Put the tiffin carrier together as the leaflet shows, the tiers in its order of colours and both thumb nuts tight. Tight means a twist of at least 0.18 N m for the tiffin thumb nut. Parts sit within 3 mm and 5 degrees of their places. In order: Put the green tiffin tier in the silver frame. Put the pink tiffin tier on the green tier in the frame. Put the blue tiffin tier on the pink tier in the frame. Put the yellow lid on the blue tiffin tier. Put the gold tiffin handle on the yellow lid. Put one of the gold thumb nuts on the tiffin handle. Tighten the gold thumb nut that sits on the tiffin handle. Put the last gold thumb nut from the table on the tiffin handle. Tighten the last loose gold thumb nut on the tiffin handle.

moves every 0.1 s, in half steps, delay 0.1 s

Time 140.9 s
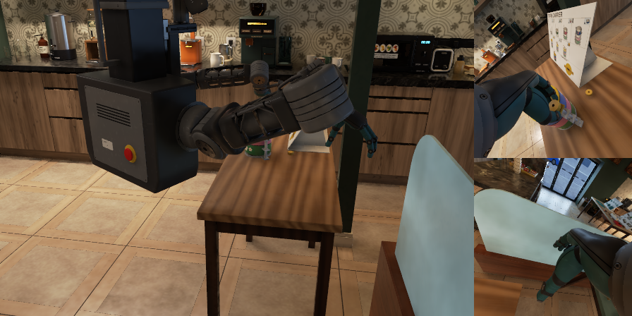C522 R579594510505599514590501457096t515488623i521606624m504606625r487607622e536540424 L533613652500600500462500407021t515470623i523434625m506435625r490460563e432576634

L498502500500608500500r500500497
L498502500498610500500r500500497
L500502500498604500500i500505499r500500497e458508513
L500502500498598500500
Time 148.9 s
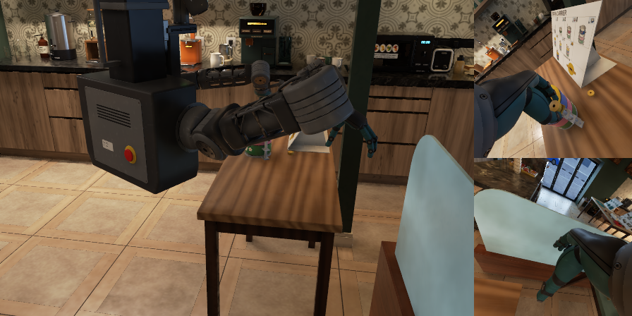C522 R579594510505599514590501457096t515488623i521606624m504606625r487607622e536540424 L532613652500600501477501403025t515473625i524433625m506434625r490460566e435576633

L500502498500508502500t500493498i500505499m500505499r500500499
L500500498500516500500t501489498i499507499m500506499r500500497
L500500498498550500500t501488497m500506498e456504521
L500500498498588500500i499507498r500500497
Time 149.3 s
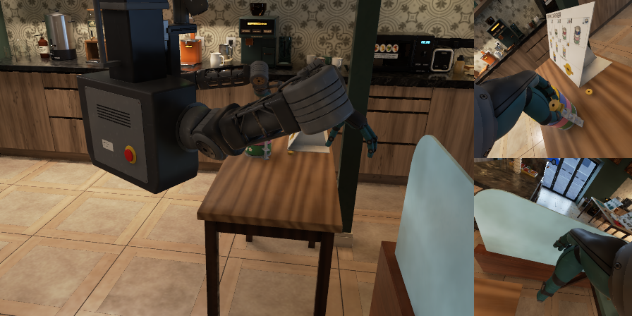C522 R579594510505599514590501457096t515488623i521606624m504606625r487607622e536540424 L532613652499600501455500411021t515471624i524435626m506436625r490460563e432576634

L498502498498608500500t501493499i500506499m500504499r500500497e428510531
L498502498498610500500t501493498
L499502496498604500500t501492498i499507498m500505498r500500497e460508514
L501502496498598500500t501491498r500500497
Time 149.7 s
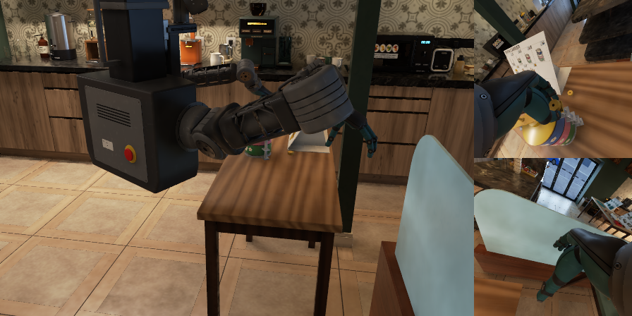C522 R579594510505599514590501457096t515488623i521606624m504606625r487607622e536540424 L532613652499600501410500457021t515471624i524435626m506435625r490460560e420579639

L500502498498594500500t501490498m500506498
L500502498498592500500t501490497r500499498
L500502498498592500500r500499498
L500502498500592500500
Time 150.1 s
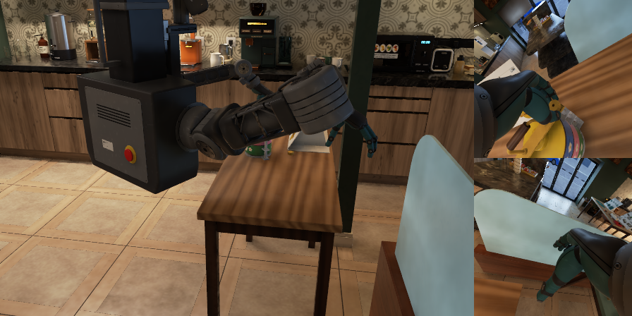C522 R579594510505599514590501457096t515488623i521606624m504606625r487607622e536540424 L532613652500600500402500520020t515471624i524435625m506436625r490459557e425582637

L500502498500588500500
L501500496500576500500m500504498r500499499
L501500496500546500500
hold
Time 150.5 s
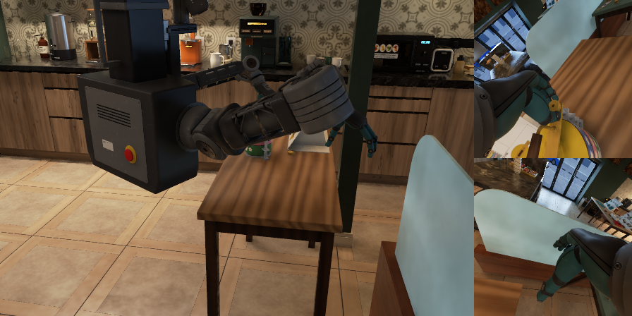C522 R579594510506599514590501457096t515488623i521606624m504606625r487607622e536540424 L532613652501600499424501565021t515472624i524436625m506437624r490458556e439580630

hold
hold
L498496498500494502500i499504499m500503499r500499500
L497490497500484502500t501495499i500502500m500501500
